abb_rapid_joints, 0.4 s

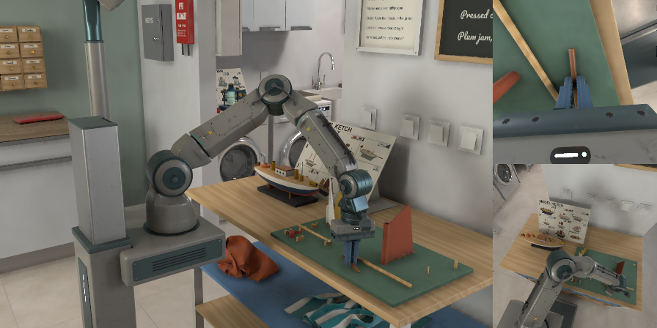R joints 12 53 -50 102 52 51 23, 419 -374 24, 0 0 -100, -94 33 0, 7. Torso joints 554. Camera -511 -1269 671, 53 80 -28, 84 -55 0
MoveAbsJ [11.5,53.4,-49.7,102.0,52.4,51.0,23.2], vmax, fine, tool0;
g_MoveTo 6.6;
Set_torso [553.8];

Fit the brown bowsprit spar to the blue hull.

MoveAbsJ [9.9,50.9,-51.7,101.8,49.9,53.3,25.3], vmax, fine, tool0;
g_MoveTo 0.0;
